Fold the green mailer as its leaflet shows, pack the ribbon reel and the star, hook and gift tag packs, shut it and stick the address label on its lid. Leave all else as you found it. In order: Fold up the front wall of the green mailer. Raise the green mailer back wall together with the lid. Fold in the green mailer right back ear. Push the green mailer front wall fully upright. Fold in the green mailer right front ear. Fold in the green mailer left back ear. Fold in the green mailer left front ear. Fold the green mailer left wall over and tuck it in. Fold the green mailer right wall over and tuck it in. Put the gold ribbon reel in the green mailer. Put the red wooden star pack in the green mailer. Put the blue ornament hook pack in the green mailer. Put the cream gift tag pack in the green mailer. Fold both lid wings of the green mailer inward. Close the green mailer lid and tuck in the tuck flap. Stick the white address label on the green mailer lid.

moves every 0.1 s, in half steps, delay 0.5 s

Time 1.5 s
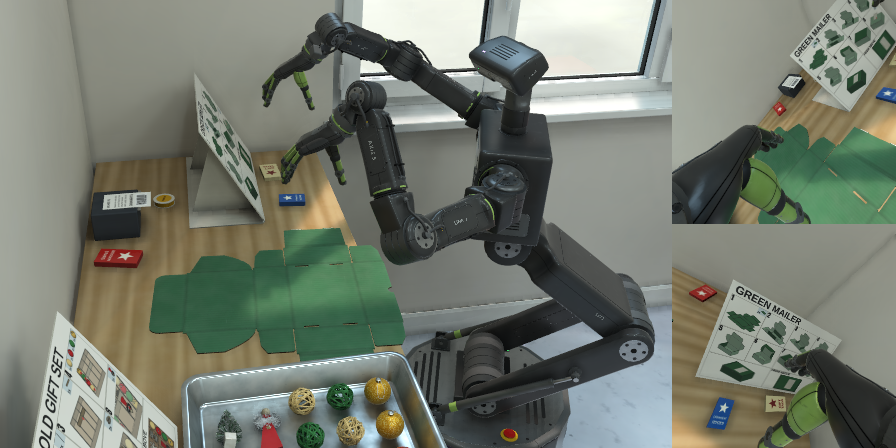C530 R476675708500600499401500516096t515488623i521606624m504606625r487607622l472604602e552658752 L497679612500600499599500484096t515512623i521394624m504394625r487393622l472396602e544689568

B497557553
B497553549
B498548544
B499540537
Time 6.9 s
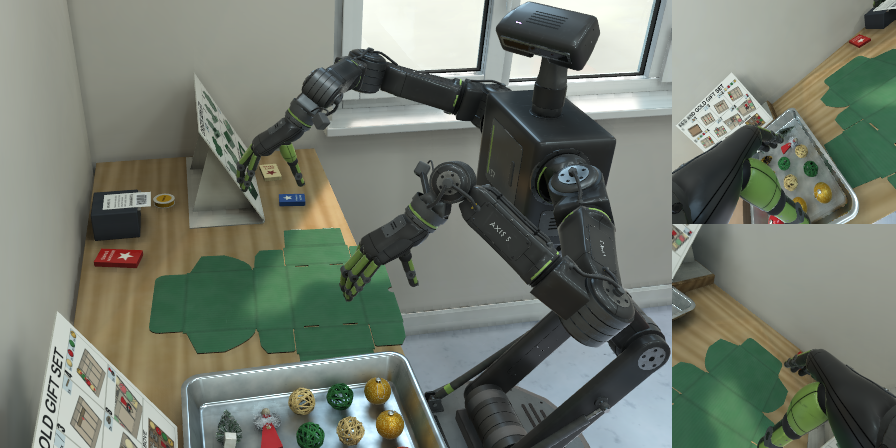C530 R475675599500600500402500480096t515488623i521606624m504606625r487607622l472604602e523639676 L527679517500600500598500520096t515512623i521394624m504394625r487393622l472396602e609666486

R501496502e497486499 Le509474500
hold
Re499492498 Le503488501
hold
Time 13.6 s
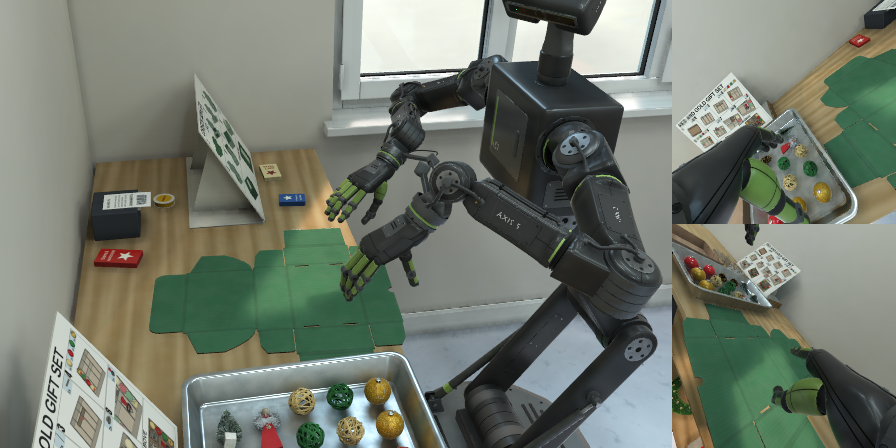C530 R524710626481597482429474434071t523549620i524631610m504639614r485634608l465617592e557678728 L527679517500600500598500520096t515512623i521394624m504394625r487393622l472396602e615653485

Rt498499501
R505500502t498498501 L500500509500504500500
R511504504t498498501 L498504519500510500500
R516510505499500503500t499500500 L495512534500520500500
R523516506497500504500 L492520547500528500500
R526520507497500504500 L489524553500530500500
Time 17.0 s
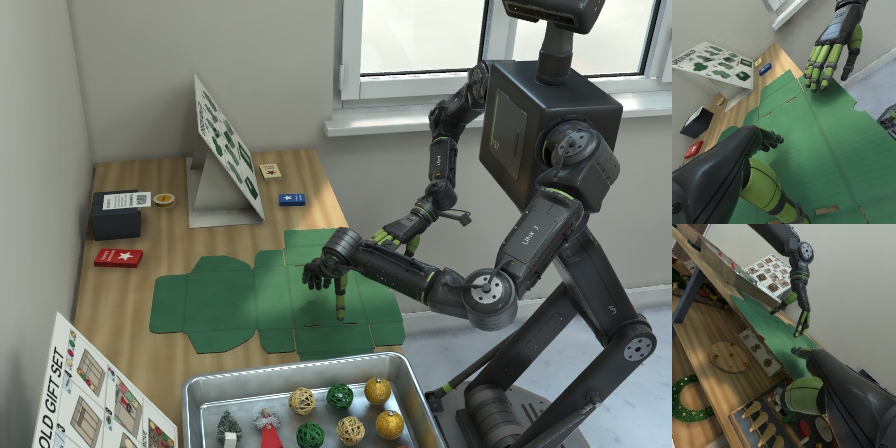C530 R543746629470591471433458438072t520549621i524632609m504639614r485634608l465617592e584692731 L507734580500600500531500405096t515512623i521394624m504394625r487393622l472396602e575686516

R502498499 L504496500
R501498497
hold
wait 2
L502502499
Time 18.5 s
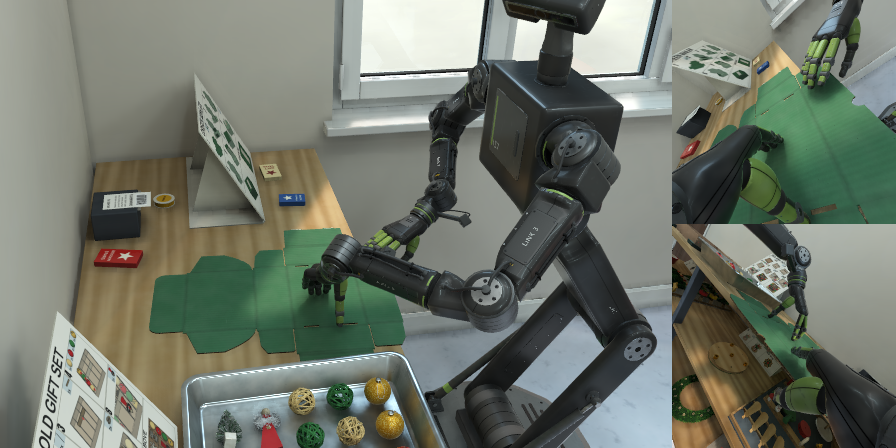C530 R543746629470591471434458438072t520549621i524632609m504639614r485634608l465617592e584692731 L507738580499600501531501405096t515512623i521394624m504394625r487393622l472396602e575687517

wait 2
R495498498 Lm499497501
R487496496
R480496492
R474498488498500501500
R471496488e479506488 Lm499496500
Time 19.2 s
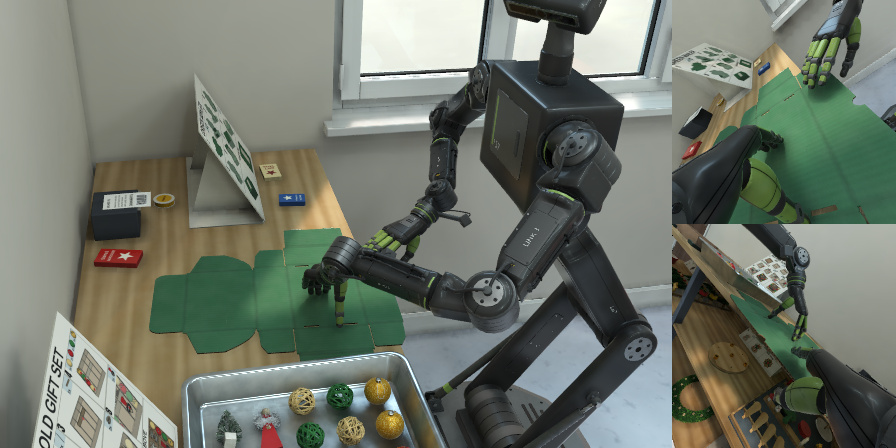C530 R543746629470591471434458438072t520549621i524632609m504639614r485634608l465617592e584692731 L506738580498600502531502405096t515512623i521394624m504395625r487393622l472396602e576688517

R470492490
R477486494
R482478496502502499500 L503508501m499496500
R487470497505502497500t499495502
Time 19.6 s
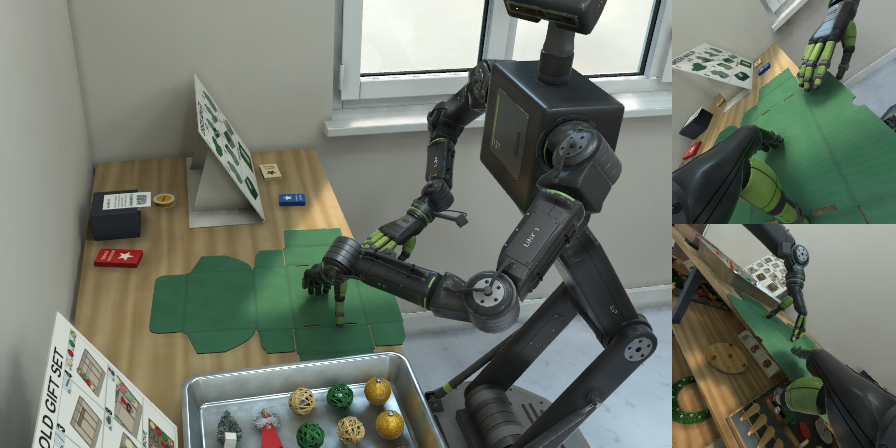C530 R540746627470591471434458438072t520549621i524632609m504639614r485634608l465617592e582692730 L507738580498600502531503405096t515512623i521394624m504395626r487393622l472396602e576688517

R492464497506500495500t498486503
R495464498505500493500t497485503 L504508498
R496466497507500492500t497485502 Lm501501501
R492466497507500492500t498485501 Lm501502501
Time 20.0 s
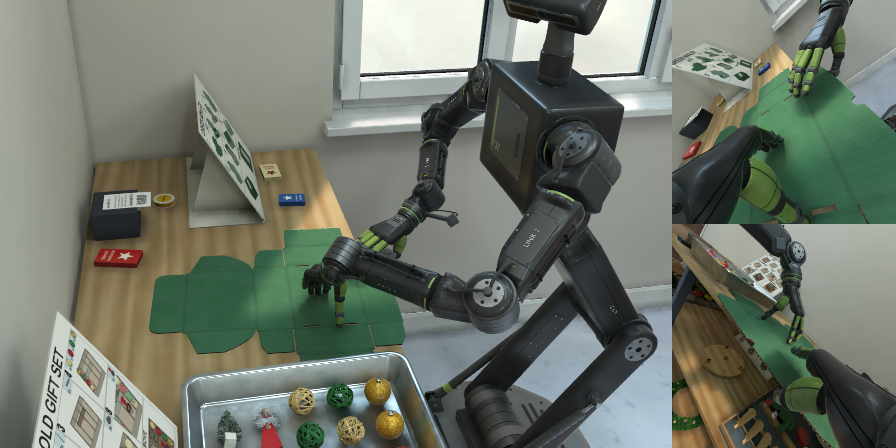C530 R535745625469591471434458438073t520548621i524632609m504639614r485634608l465617592e578693728 L506738580498600502531503405096t515512623i521394624m504394625r487393622l472396602e576688517

R487466496507500492500t504491501 Lm502503501
R484470495508500494500t504497500 L506510499m502505501
R484472495508498494500t504500500
R482476496507498492500e464482491 Lm502506501
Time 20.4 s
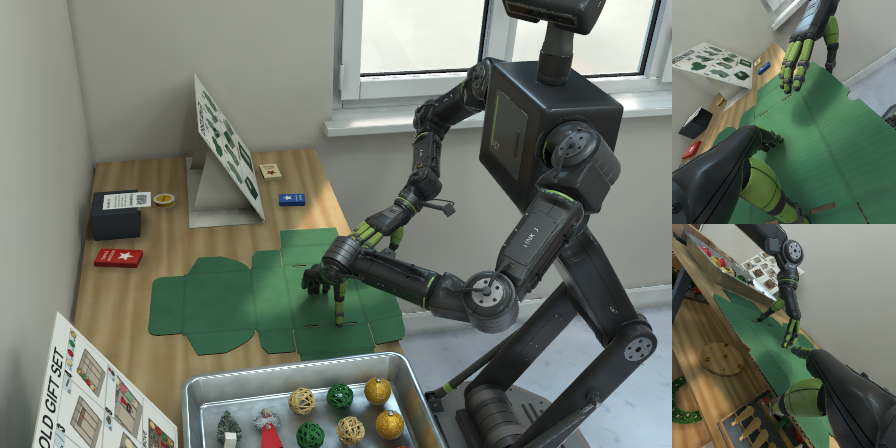C530 R533738625473593475431464437090t519531626i524632609m504639614r485634608l465617592e573691728 L506738580498600502531502405096t515512623i521394624m503390625r487393622l472396602e576688517

R478478496507500492500 Lm503507501
R475482495507500492500
R473484496505500493500 Lm503508502
R472486494505500493500 Lm503508502
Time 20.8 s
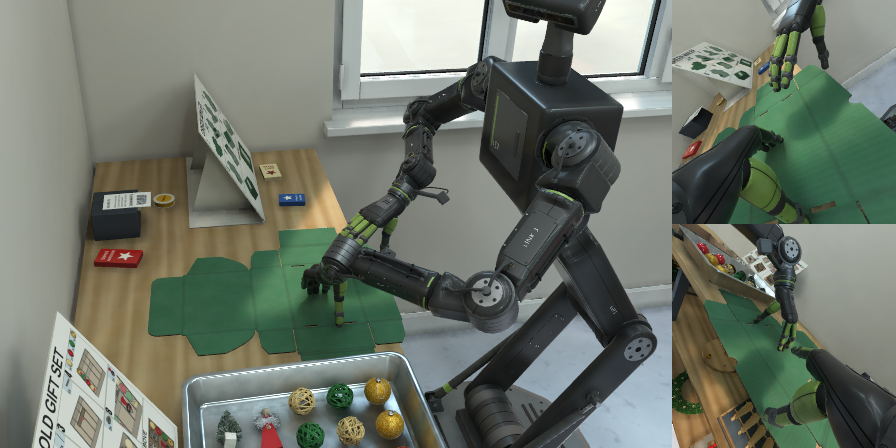C530 R530731625478596481430471435096t522519627i524632609m504639614r485634608l466616593e566688727 L506738581498600502532502405096t515512623i521394624m502390625r487393622l472396602e576688517

R470488495508500494500 Lm503509502
R475492495506500495500 Lt499499500
R482494496503500496500 Lm502509502
R492496497 Lm502509502
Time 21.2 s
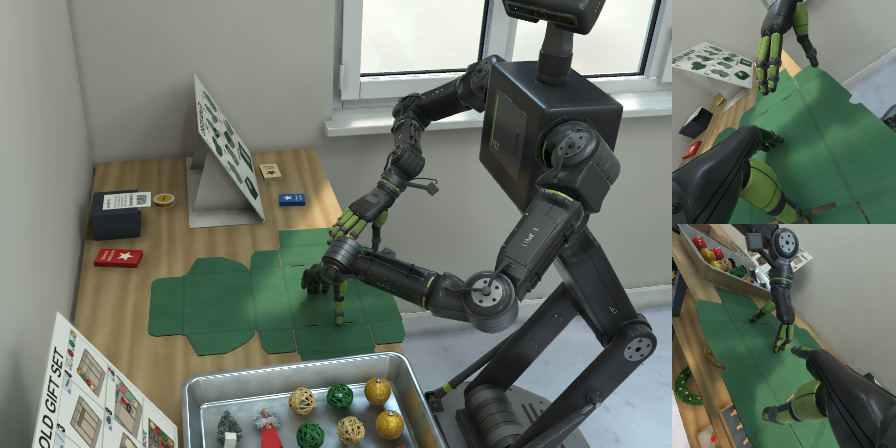C530 R525728624484598485429478433096t523519627i524632609m504639614r485634608l466616593e559685724 L506738581498600502532502405096t515513623i521394624m503391624r487393622l472396602e576688517

Rl499502498 Lm502510502
hold
Lt499498501
Lm502510503
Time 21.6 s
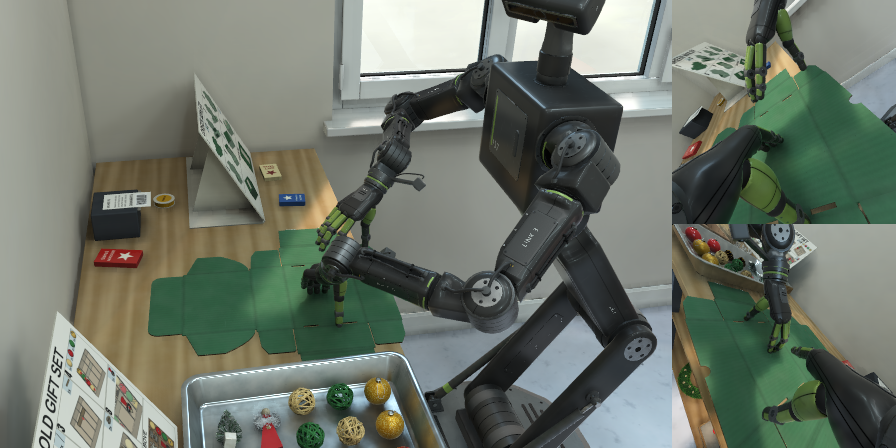C530 R519726623489599490428485433096t523519627i524632609m504639614r485634608l466616593e553683721 L506738581498600502532502405096t515513623i521394624m504391625r487393622l472396602e576688517

hold
Lt500497500m501511502
hold
Lt500498500
Lt500498501
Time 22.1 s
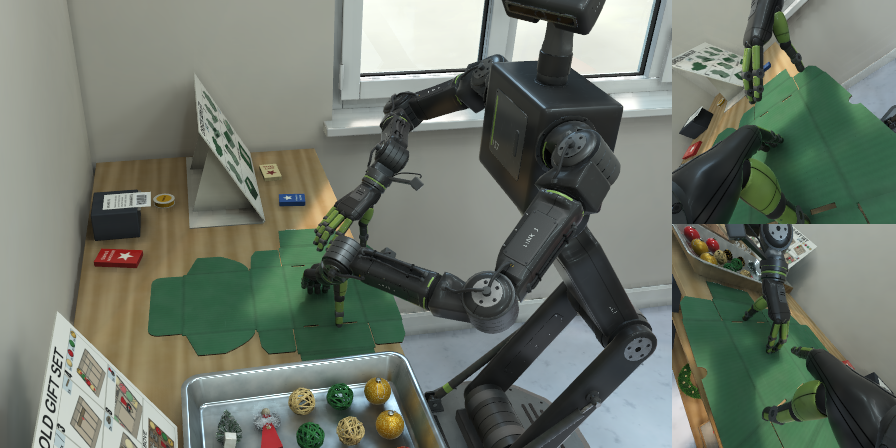C530 R518725623489599490428485433096t523519627i524632609m504639614r485634608l465617592e552682721 L506738581498600502532502405096t515513623i521394624m505392625r487393622l472396602e576688517

Lt501497502
hold
Rt498502500i500502498l499502498
Rt508507500i501503497m500501500 Lt501497500
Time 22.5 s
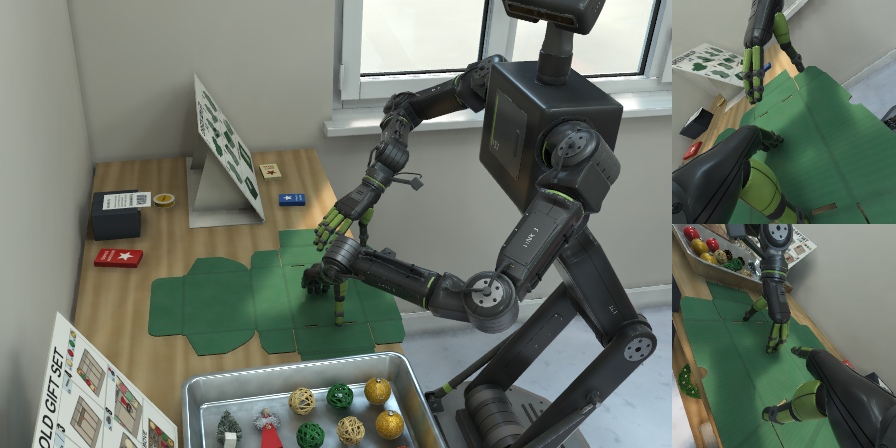C530 R518726623489599490428485433096t523519627i524632609m504639614r485634608l465617592e552682721 L506738581498600502532503405096t515511623i521394624m505393625r487393622l472396602e576688517

Rt531514495m500504497r499501499 Lt501498500m500509502
Rt548535481i502507493m501509493r499505496l499501499 Lt501499500
Rt543554464i502509491m501511490r498509492l498500499
Rt512566454m500510491r499509491l496503495 Lt501500500
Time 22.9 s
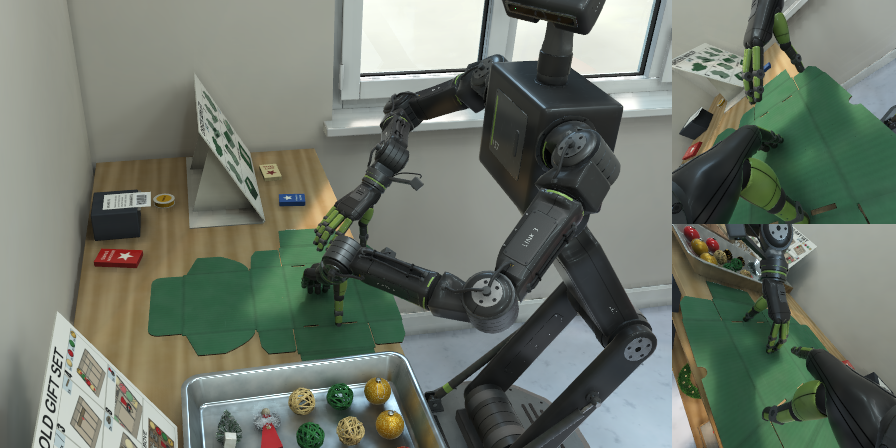C530 R518726623489599490428485433096t523519627i524632609m504639614r485634608l465617592e552682721 L506738581498600502531503405096t515510624i521394624m505394625r487393622l472396602e576688517

Rt487551465m500505495r499506493 Lt501501500
Rt479529483i500503497m500503498
Rt487510496i500506493m500501499 Lt501502500
Rt493504499 Lm500508501
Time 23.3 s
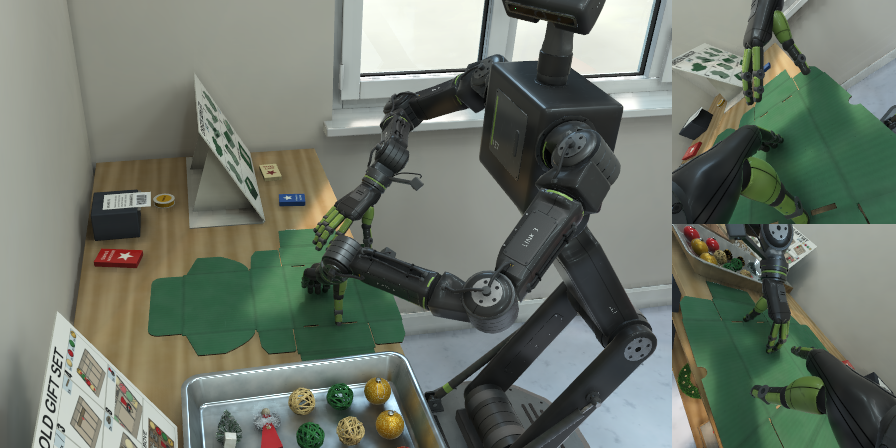C530 R518726623489599490428485433083t563541617i525634608m504645609r484637606l464619590e552682721 L506738581498600502531503405096t515509623i521394624m504394626r487393622l472396602e576688517

R505498502502500499500m500501498
R513500504m500502498
R522502509502502499500t501500499i500500499 Lt501501499
R531502513m500502497
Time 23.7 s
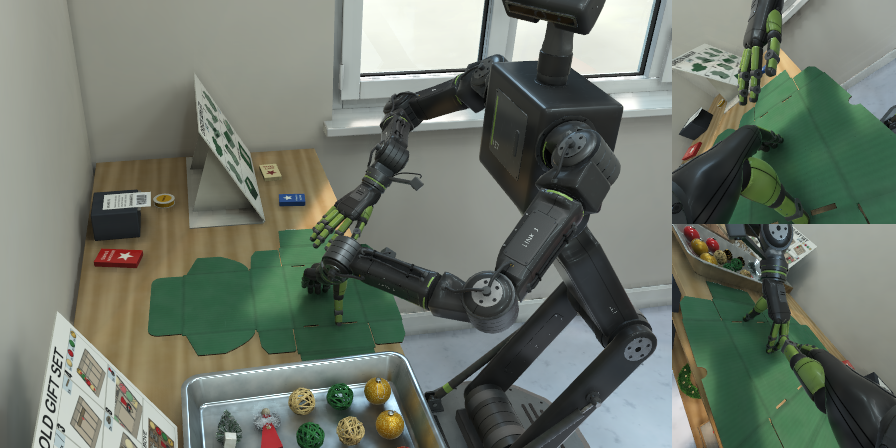C530 R518726623489599490428485433030t560601575i526639603m504654602r483645597l461620589e552682721 L506738581498600502531503405096t515510623i521394624m504394626r487393622l472396602e576688517

R535504512501500497500t500500499m500502497
R535506512503500496500t499500500i501504495m500501498 Lt501501500m500507501
R535508512m500499500e507496510
R534508510504500498500m500499501
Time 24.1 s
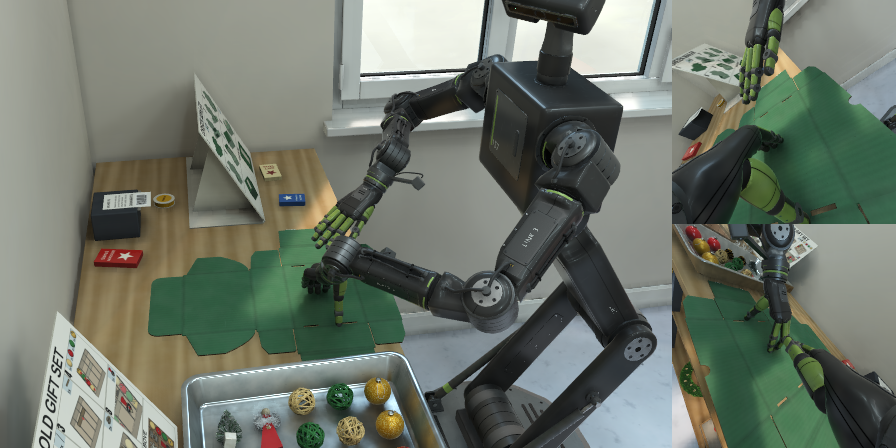C530 R520726624490599491427486433028t556604575i526641600m504653604r483645597l461620589e553682721 L506738581498600502531503405096t515512623i521394624m504394625r487393622l472396602e576688517

R532508511 Lm501507502
R534508510
R534508510503500496500 Lt501500500
R534508510
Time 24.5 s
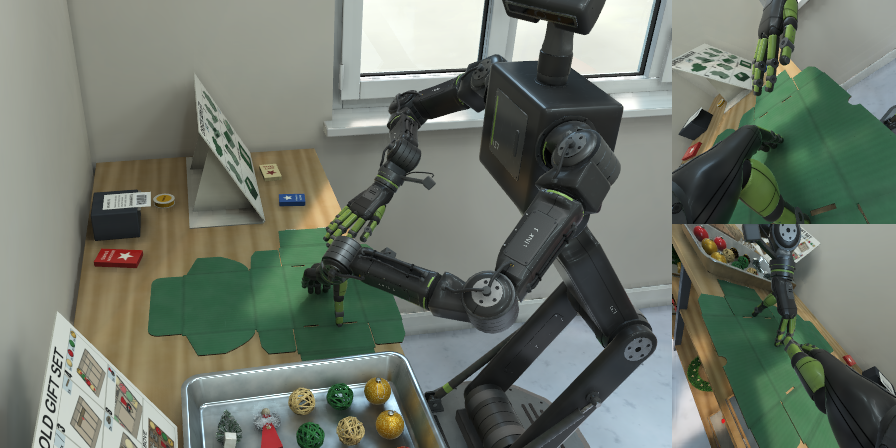C530 R527727627491599492427488433028t556604574i526639602m504654601r483645597l461620589e556683724 L506738581498600502531503405096t515513622i521394624m504394625r487393622l472396602e576688517

R535510512 Lt500499500m501507502
R535510512504500498500
R535510507 Lt500499500
R534512505 Lt500498500
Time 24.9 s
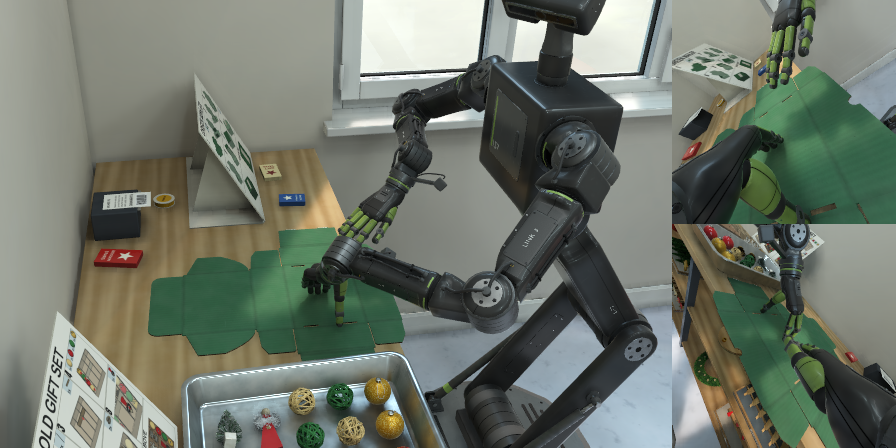C530 R534729629492599493427490433029t556604574i526640601m504654602r483645597l461620588e559683726 L506738581498600502531503405096t516513623i521394624m504394625r487393622l472396602e576688517

R534514505
R534514505 Lt500498501m500507501
R533514503501500497500 Lt500498501
R530514503 Lt500497501
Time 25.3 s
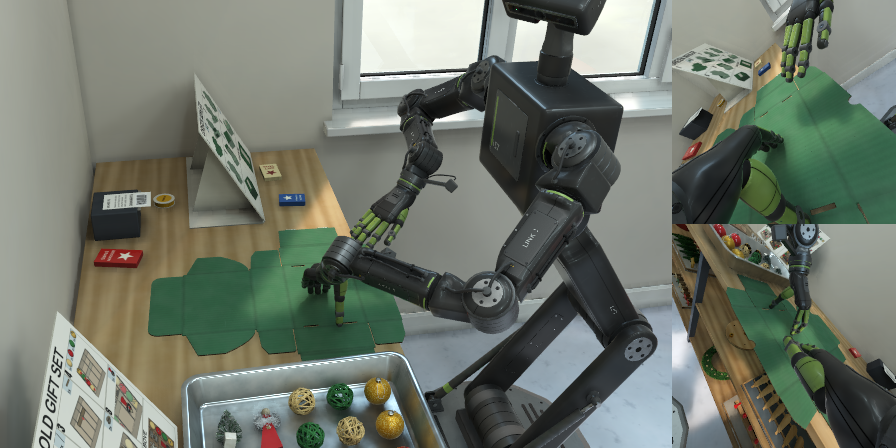C530 R541731632494600495426492433029t556604574i526640601m504653602r483645597l461621588e562684728 L506738581498600502531503405096t516512623i521394624m504394626r487393622l472396602e576688517

R530514501 Lt501496501
R532516502
R533518503
R530520503 Lt501497500
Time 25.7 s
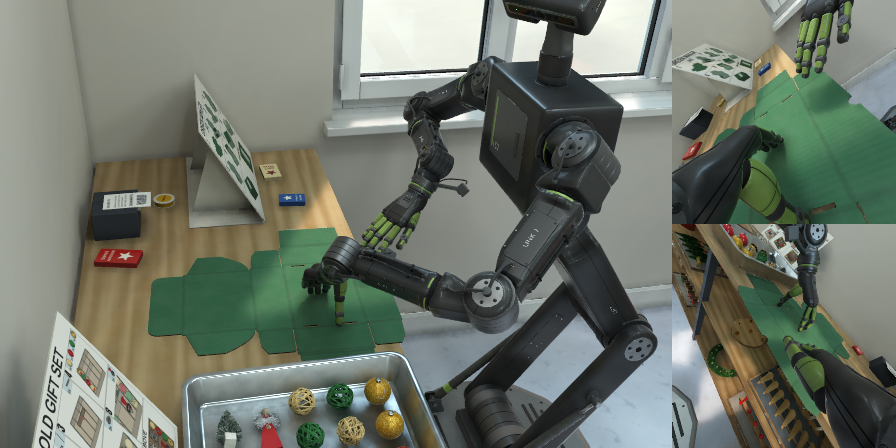C530 R548735633494600495426493433029t556604574i526640601m504653602r483645597l461621588e566685729 L506738581498600502531503405096t516511623i521394624m504394625r487393622l472396602e576688517

R528522502 Lt500498500
R523524502
R521528501 Lt500497501
R520530499e510506497
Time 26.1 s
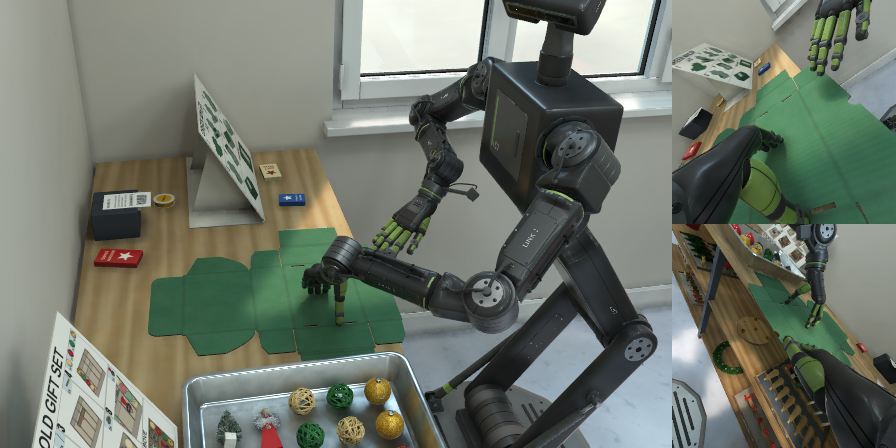C530 R555738634495600496426494433029t556604574i526641601m504653602r483645597l461621588e570688729 L506738581498600502531502405096t516510623i521394624m504393625r487393622l472396602e576688517

R516532501
R511532499
R503532496 Lt500498500
R492528493
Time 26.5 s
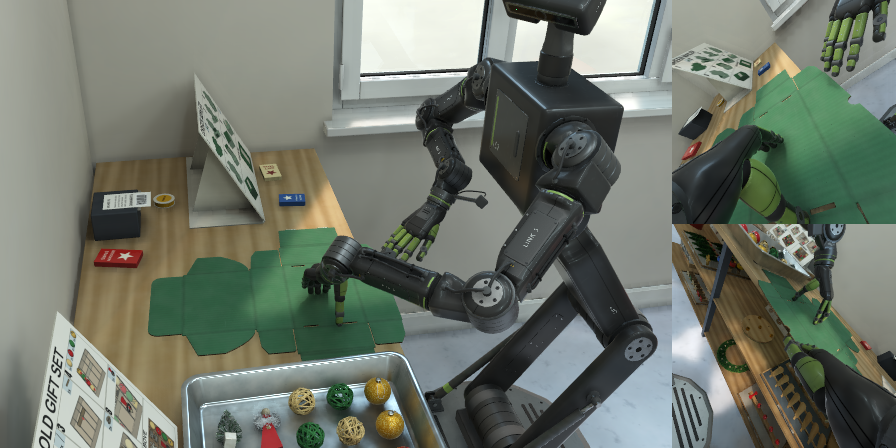C530 R560744634495600496426494433029t556604574i526641601m504653602r483645597l461621588e574690730 L506738581498600502531502405096t516510623i521394624m504393625r487393622l472396602e576688517

R479518490 Lm501507502
R471510488
R469504487
R469498487
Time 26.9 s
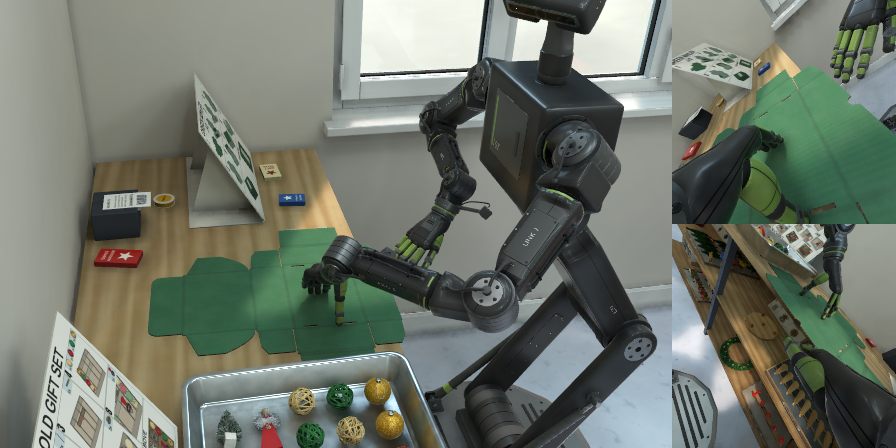C530 R563750635495600496426494433029t556604574i526641601m504653602r483645597l461621588e577691729 L506738581498600502531502405096t516509623i521394624m504394625r487393622l472396602e576688517

R479482493 L504512496
R489468496r500500501
R497462499 L504510496
R500462500r499502498e487490505
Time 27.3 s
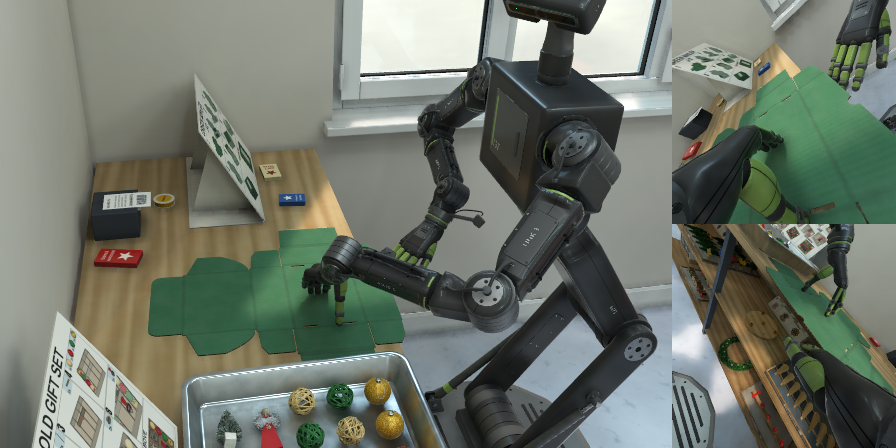C530 R558755632495600496426494433029t556604574i527641601m504653602r483645597l461621588e575693727 L506738581498600502531502405096t516509623i521394624m504393625r487393622l472396602e576688517

R499466498r498503496
R501474497r498504495l499502497
R501482497r498504495l499502497
Rr499503497
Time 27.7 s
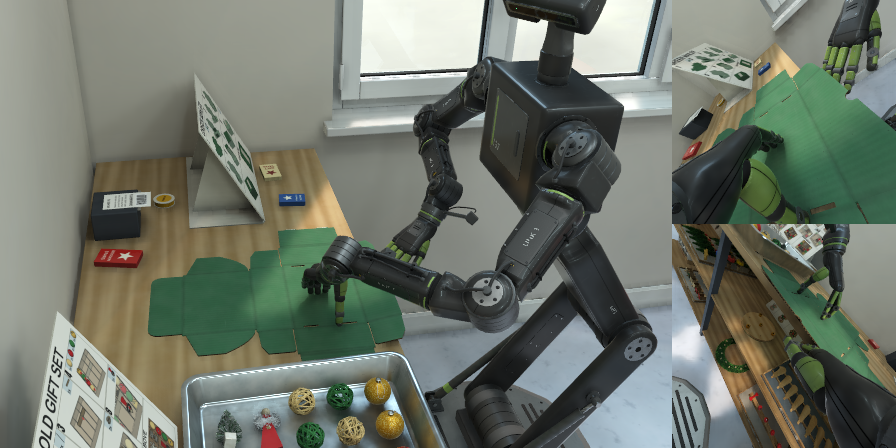C530 R555751631496600496426494433029t556604574i527641601m504653602r483643600l461621587e573693726 L506738581498600502531502405096t516509623i521394624m504393625r487393622l472396602e576688517

Rr499502497 L504510496
Rr499503496
Rr499503496l500502497
Rr500503496
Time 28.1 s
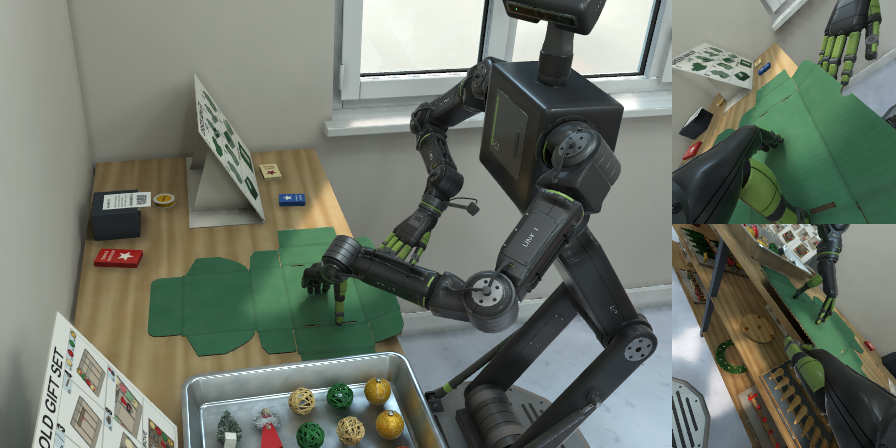C530 R555746631496600496426494433029t556604574i527641600m504653602r482643600l460621588e570692726 L506738581498600502531502405096t516509623i521394624m504394625r487393622l472396602e576688517

Rr500502497l500503495 Lt499498500m500508501
Rr501502497l499504495
Rr500503496l499504494
Rr500504495l499504494
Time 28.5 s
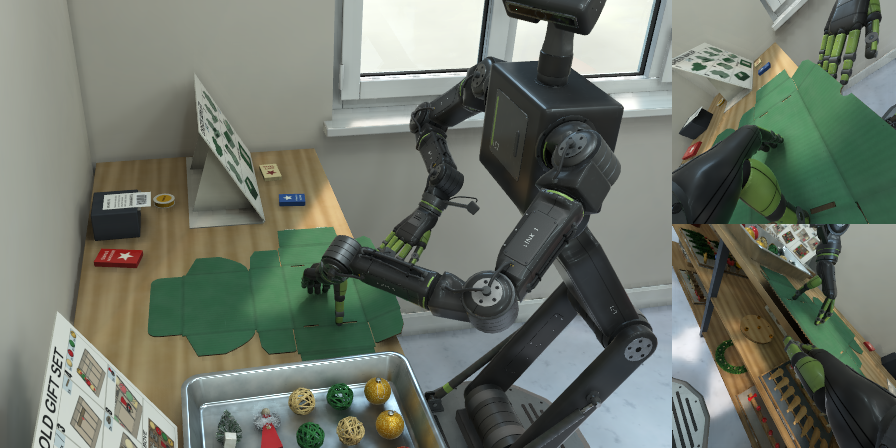C530 R555745631496600496426494433028t556604574i527641600m504653603r482643600l461620589e570692726 L506738581498600502531502405096t516509623i521394624m504393625r487393622l472396602e576688517

Rl499504493 Lt499498501
Rl499504493
Rr500501498l499504492 Lm501507501
Rl499504492
Rr500502497l499504491 L506510495
Rl499506491
Rl499505494
Rl499504496 Lm502505502
hold
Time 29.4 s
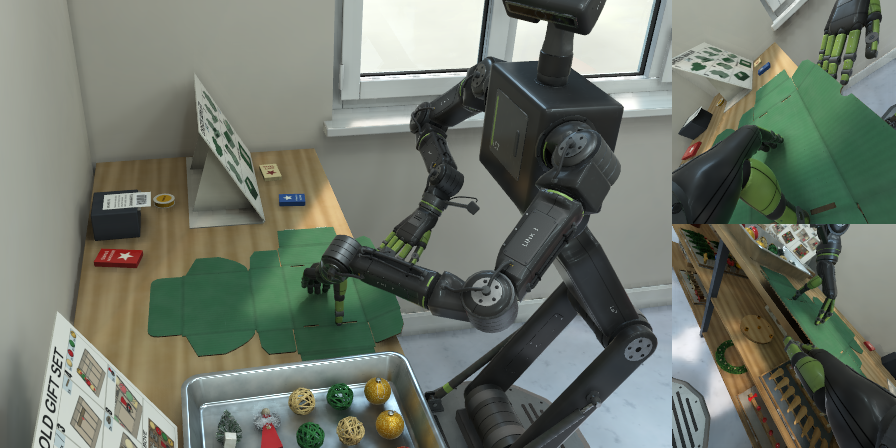C530 R555745631496600496426494433029t556604574i527641600m504653602r482644599l461621588e570692726 L506738581498600502531502405096t516509623i521394624m504394625r487393622l472396602e575688518

hold
Rl500503498 Lt500499500m502504501
L505514497m502504501
Rl500502498 L505516497
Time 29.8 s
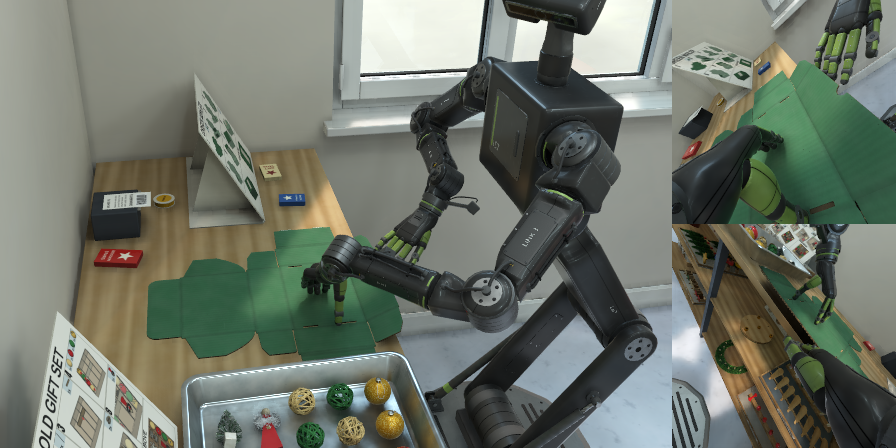C530 R555745631496600496426494433029t556604574i527641600m504653602r483643600l460623582e571692726 L506738581498600501532502405096t515508623i521394624m503395625r487393622l472396602e575688517

Ri500500499 L507520496t500499500
Rl500502497 L507520496m502503501
Ri500500499l500503496 L507522496
Ri500504495 L507524496m502502501
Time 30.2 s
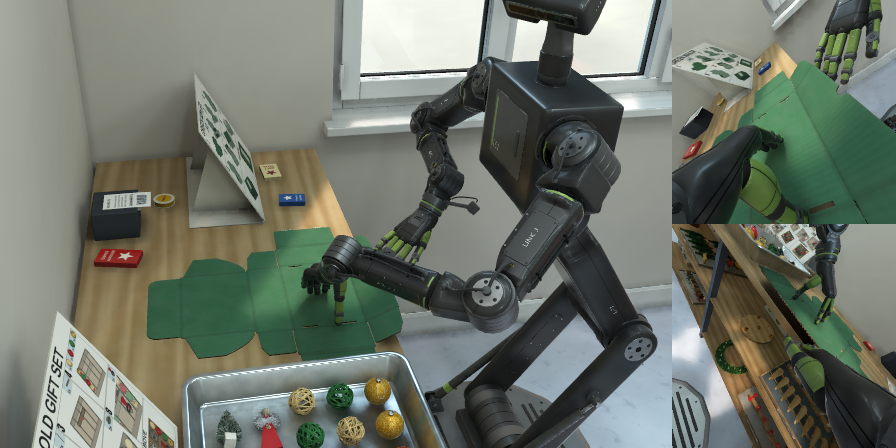C530 R555745631496600496426494433029t556604574i527641600m504653602r483643600l460624583e571692726 L506738581498600502532502405096t515508623i521394624m504395626r487393622l472396602e576688517

Rl500504496
Lm501501502
Rl500503497
Rl500503496 Lm501500502
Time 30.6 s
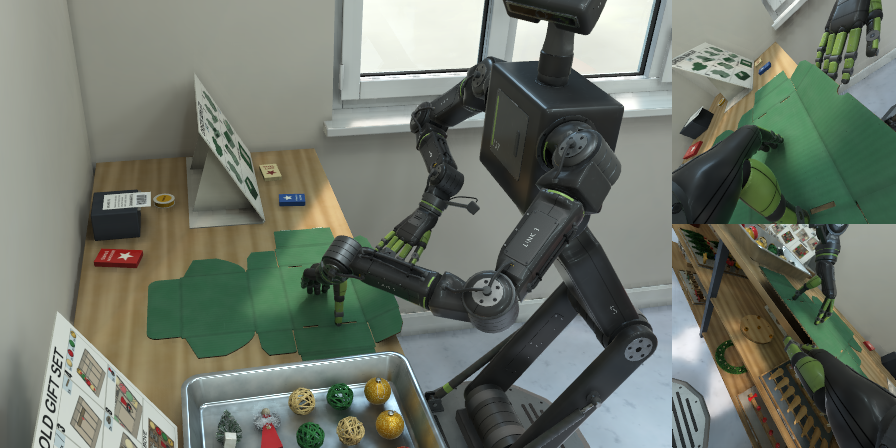C530 R555745631496600496426494433027t556604574i526639603m504653602r483643600l460623584e570691726 L506738581498600502532502405096t516509623i521394624m504395625r487393622l472396602e576688517

Lm501500501
Rl500502497 Lm501499501
R499494498
R499488498l500502496
R496482496502500504500l500502497 Lm500498501
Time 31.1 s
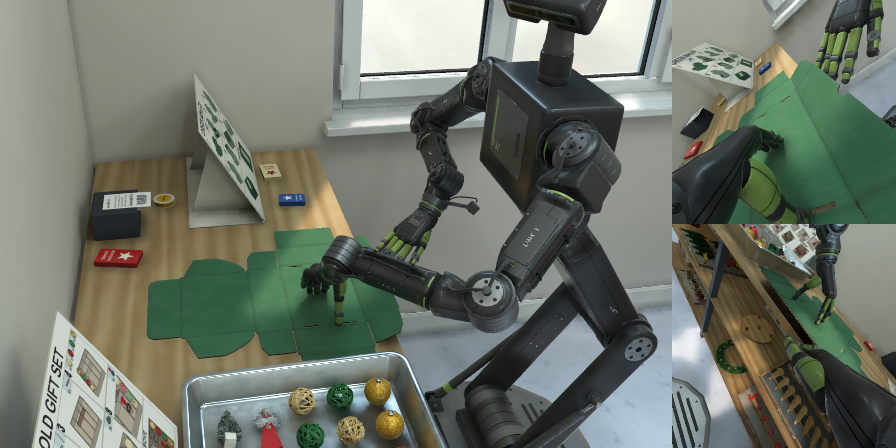C530 R555745631496600496426494433028t556604574i526640601m504653602r483643600l460624584e570691726 L506738581498600502532503405096t516509623i521394624m505396625r487393622l472396602e576688518

R495478494502502504500
R492474493l500502498
R488474495 Lm500498500
R484476495
R481478494l499504496 Lm501498500
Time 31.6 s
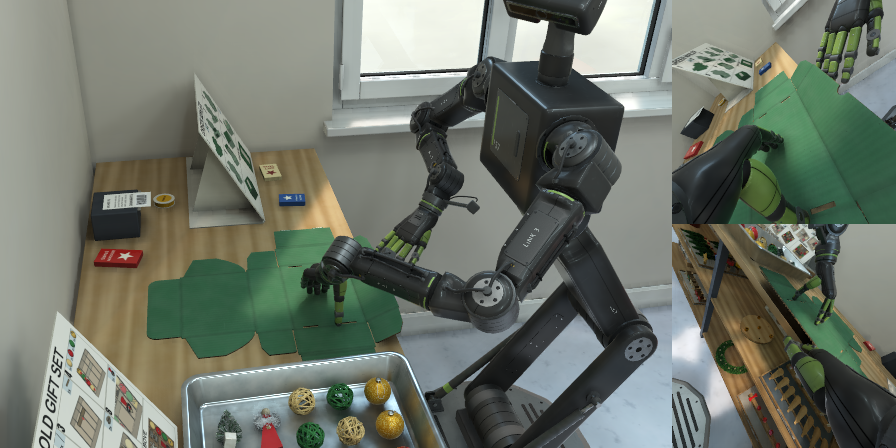C530 R555744631496600496426495433028t556604574i526640601m504653602r483643600l460623585e570691726 L506738581497600502532503405096t516509623i521394624m505395626r487393622l472396602e576688518

R479478495501500502500l499504495
R479478493l499505494 Lm501497501
R479480493
R476482492r499502497
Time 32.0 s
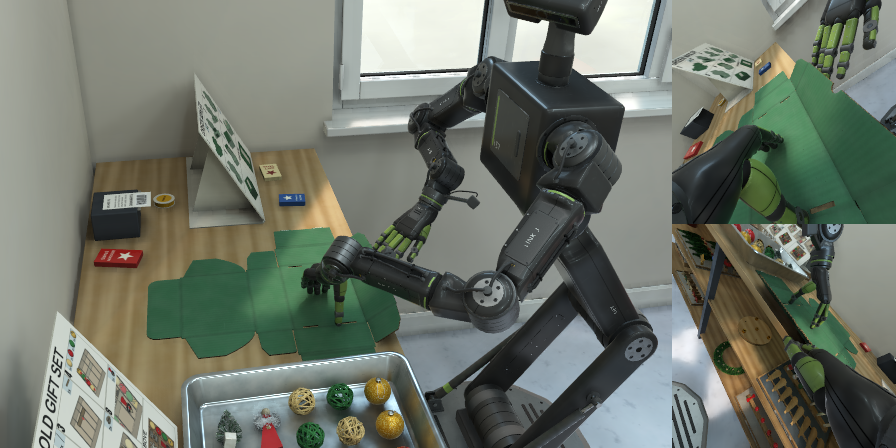C530 R554741630496600496425494434028t556604574i526640601m504653602r483643600l461621587e568692725 L506738581497600502532503405096t515509623i521394624m504395626r487393622l472396602e576688518

R476484492l499504494
R474486493r499503495l499504494
R472490494r499505493l500502497 Lm501497500
R471494492r499506491l500500499
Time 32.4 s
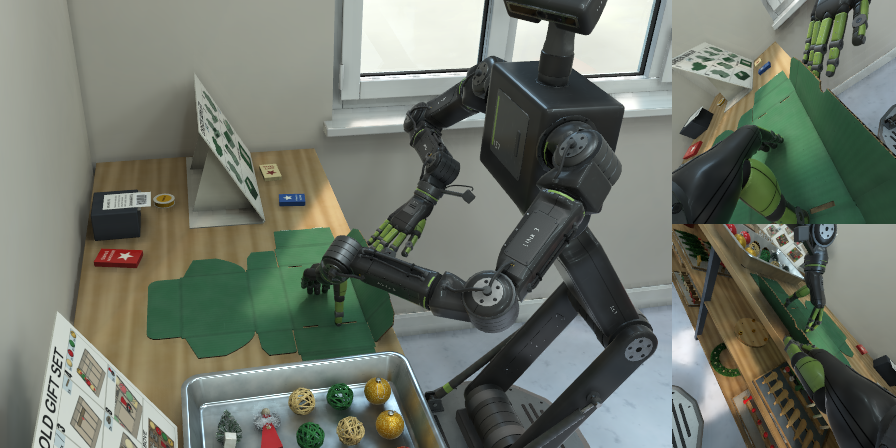C530 R550736629496600497425495434028t556604574i526640601m504653602r483643600l461622587e565691723 L506738581498600501532502405096t515508623i521394624m504394625r487393622l472396602e575688518

R471496492m500502498r499507490 Lm501496500
R470498490r499507490e483492493
R473500491m500502498r499507489l500501499
R479500493r499506489l500501499
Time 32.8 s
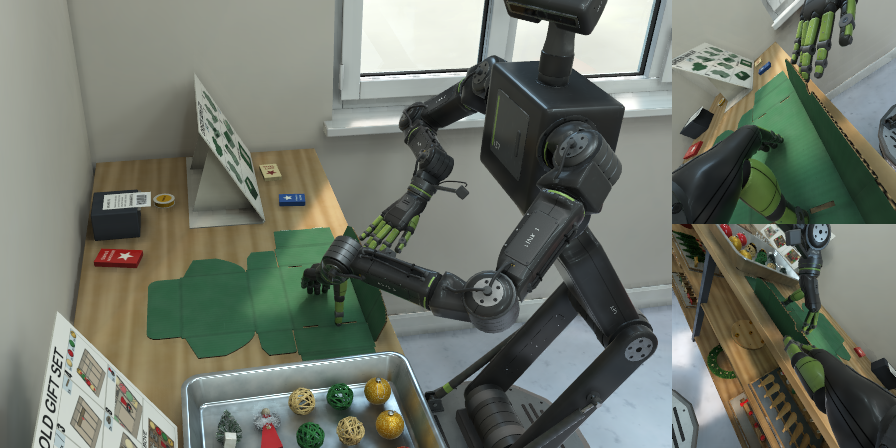C530 R547733627495600496425494434028t556604574i526640601m504652603r483640604l460624583e562690722 L506738581498600502532502405096t515508623i521394624m504394625r487393622l472396602e576688518

R487502496r499506489
R493502499r498506490l499501498
Rr498505493
Rm500499501r498504495
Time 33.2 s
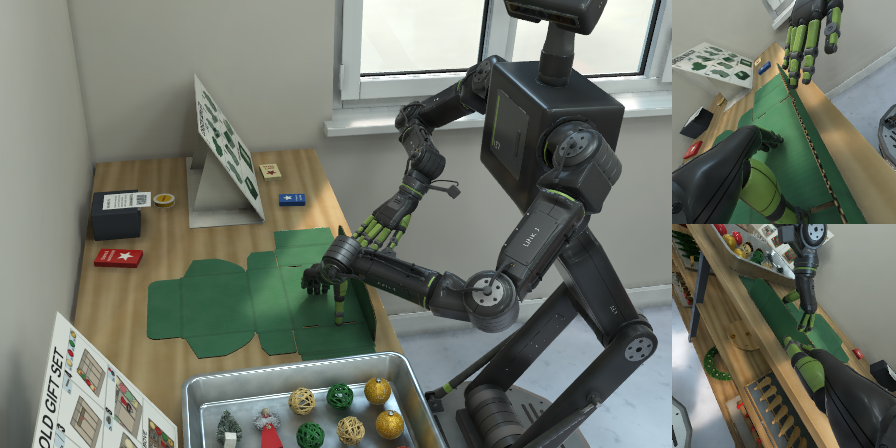C530 R541732626495600497425494434028t556604574i526640601m505653602r483641602l460623586e559689721 L506738581498600501532502405096t515508623i521394624m504394625r487393622l472396602e576688518

Rr498503497l500501499
Rr498503498l500501499 Lt501499500
Rr497503499 Lm500496501
Rr497502499l500501498
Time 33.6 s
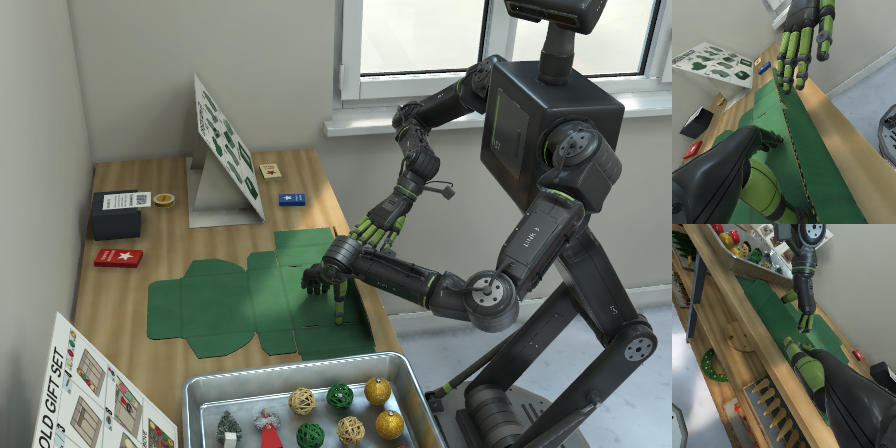C530 R538732625495600496426494434029t556604574i526640601m505654601r483645595l460624585e558689720 L506738581498600501532502405096t515508623i521394624m504394625r487393622l472396602e575688518

hold
Rr498501499 Lm500496500
Rl500501499
Rr498501500
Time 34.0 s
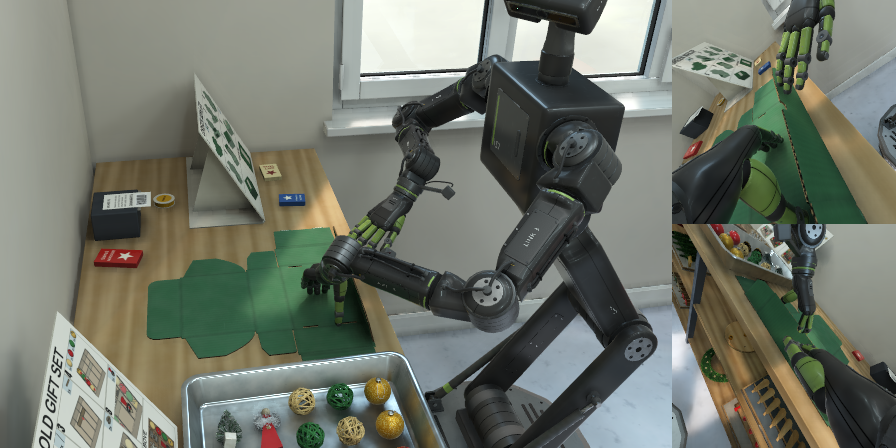C530 R538732625495600496426494433028t556604574i526641601m505653602r483646593l460623585e558689720 L506738581498600501532502405096t516508623i521394624m504394625r487393622l472396602e575688518

Rl500502498
Rl500502498
hold
Rr498500499
hold
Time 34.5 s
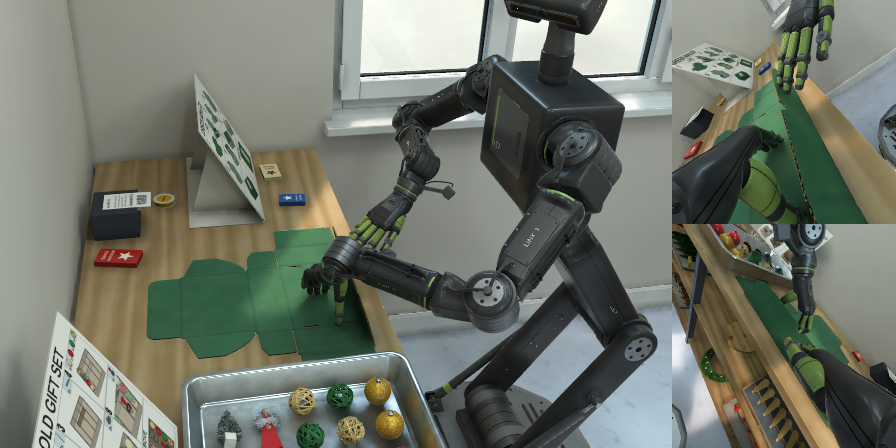C530 R538732624494600496426493433028t556604574i526641601m505653602r482646595l460622587e558689720 L506738580498600502532502405096t516508623i521394624m504394626r487393622l472396602e576688518

Rl500499501
Rr498500500
Rl500499501
hold
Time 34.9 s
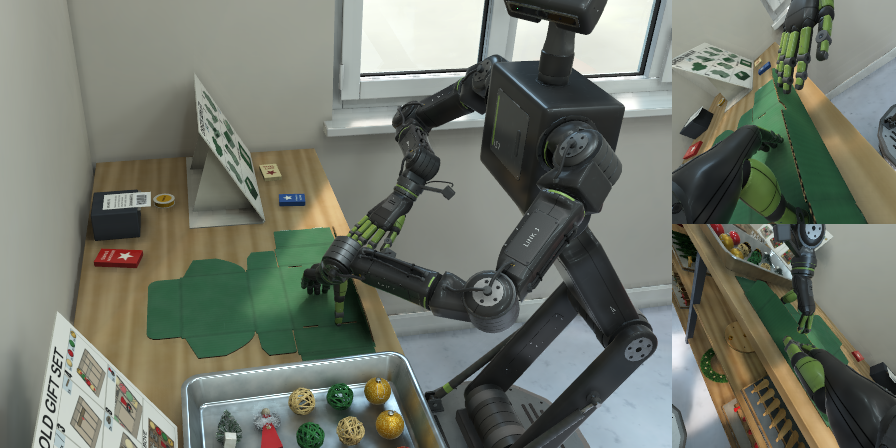C530 R538732624494600496426493433029t556604574i526641601m505653602r482646596l460624584e558689720 L506738580498600502532502405096t516508623i521394624m504394625r487393622l472396602e576688518

Rr498499501
hold
R499502503r498499502
R504502504
R512502505r498498502
R518502509501502497500r497499501
R523502511r498499501
R525502510501502497500
R525502510500502496500r498499501
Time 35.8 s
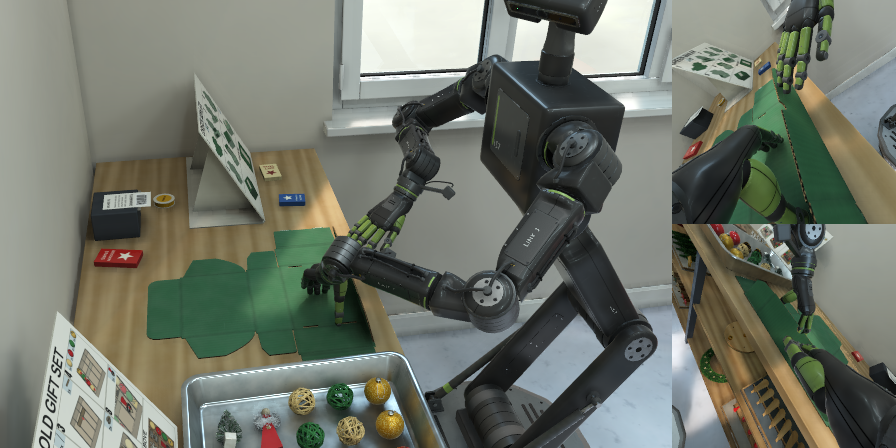C530 R538732625494600496426493433029t556604574i526641600m505653602r483646596l460623585e558689720 L506738580498600502532502405096t516508623i521394624m504394625r487393622l472396602e576688518

R520502508r498499501
R513502507
R505500502r499500499
hold
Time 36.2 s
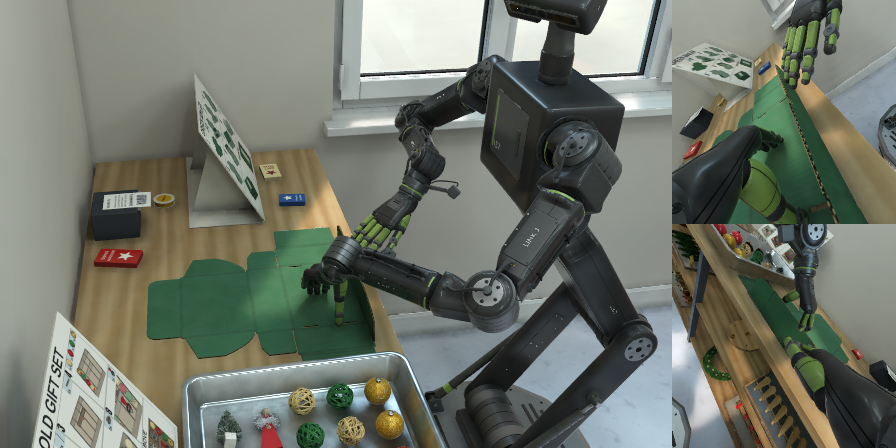C530 R542732626495600497426494434029t556604574i526641600m505653602r482645598l460623585e560689721 L506738580498600502532502405096t516508623i521394624m504394625r487393622l472396602e576688518

hold
Rr500502497
hold
Rr501502498
